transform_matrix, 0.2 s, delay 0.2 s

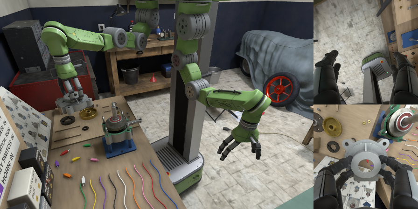R 622 47 269, 0 0 -100, -20 98 0, 59, tips 19 -37 146, 18 38 146, -18 38 146, -18 -37 146. L 114 573 70, 0 0 -100, 85 -53 0, 126, tips 18 74 147, 18 -74 147, -18 -74 147, -18 74 147. Base. Camera 693 832 645, -47 -71 -52, -83 55 -1
right matrix: -0.980 -0.198 -0.002 0.622 -0.198 0.980 0.002 0.047 0.002 0.002 -1.000 0.269; gripper: 0.059; thumb: 0.019 -0.037 0.146; index: 0.018 0.038 0.146; middle: -0.018 0.038 0.146; ring: -0.018 -0.037 0.146
left matrix: 0.525 0.851 0.002 0.114 0.851 -0.525 0.003 0.573 0.003 0.000 -1.000 0.070; gripper: 0.126; thumb: 0.018 0.074 0.147; index: 0.018 -0.074 0.147; middle: -0.018 -0.074 0.147; ring: -0.018 0.074 0.147
base: 0.000 0.000 0.000

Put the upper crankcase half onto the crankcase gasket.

right matrix: -0.879 -0.477 -0.004 0.608 -0.477 0.879 -0.001 0.061 0.004 0.001 -1.000 0.284; gripper: 0.044; thumb: 0.018 -0.008 0.138; index: 0.021 -0.003 0.131; middle: -0.015 -0.003 0.132; ring: -0.015 0.003 0.132
left matrix: 0.525 0.851 0.002 0.114 0.851 -0.525 0.002 0.573 0.003 0.001 -1.000 0.070
